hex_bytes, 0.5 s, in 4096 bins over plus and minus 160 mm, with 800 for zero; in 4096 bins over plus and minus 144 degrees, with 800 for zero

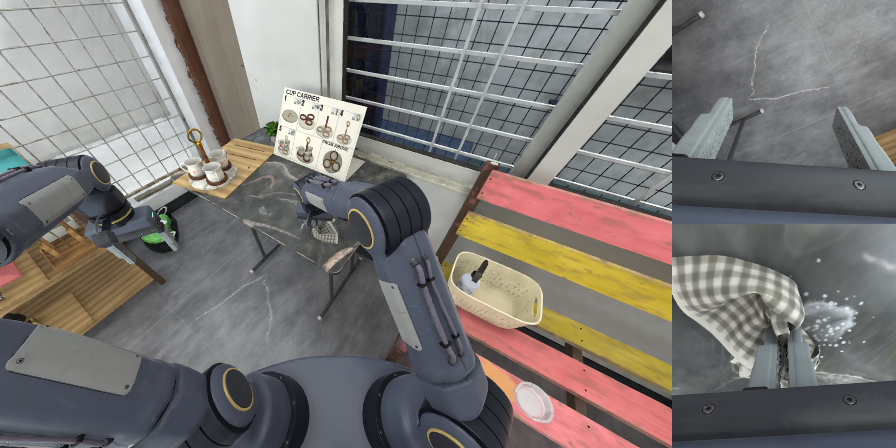R -63 585 526, 2 96 29, -100 -1 8, 5. L -456 461 321, 0 100 0, -91 0 -42, 84. Base. Head 0 48. Camera 898, 0 74 67, 100 0 0

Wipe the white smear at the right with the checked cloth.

732B5D84D800800800F5D7FA8038048008008003CC800800800800800
